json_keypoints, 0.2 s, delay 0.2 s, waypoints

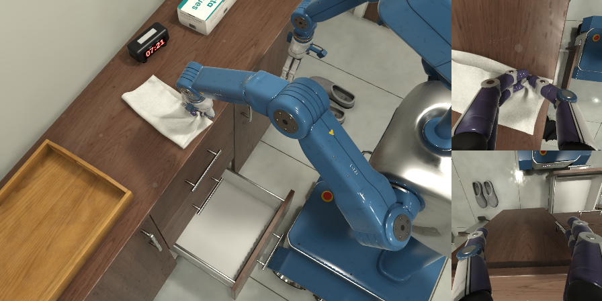R 502 -210 801, 0 -1 -100, 1 100 -1, 126, tips 0 -75 146, 12 74 147, -12 74 147. L 665 106 827, 13 -17 -98, -99 -3 -13, 2, tips 0 11 145, 12 -5 146, -12 -12 146. Camera 213 629 1955, 25 -36 -90, -85 -53 -2
{"right": {"points": [501.7, -209.5, 921.3, 501.1, -283.3, 801.7, 502.3, -137.2, 800.9], "thumb": [0.0, -74.9, 145.6], "index": [11.5, 73.7, 146.7], "middle": [-11.5, 73.7, 146.7]}, "left": {"points": [649.8, 125.5, 944.2, 654.3, 105.2, 825.5, 676.2, 105.9, 828.3], "thumb": [0.0, 10.7, 144.7], "index": [11.5, -5.3, 145.8], "middle": [-11.5, -11.6, 146.3]}}

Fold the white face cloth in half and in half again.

{"right": {"points": [501.6, -209.6, 921.3, 501.1, -283.3, 801.7, 502.3, -137.2, 800.9], "index": [11.5, 73.6, 146.8], "middle": [-11.5, 73.6, 146.8]}, "left": {"points": [650.0, 125.5, 948.3, 634.3, 104.5, 827.1, 696.7, 106.6, 835.0], "thumb": [0.0, 29.8, 145.0], "index": [11.5, -28.6, 146.5], "middle": [-11.5, -30.3, 146.2]}}
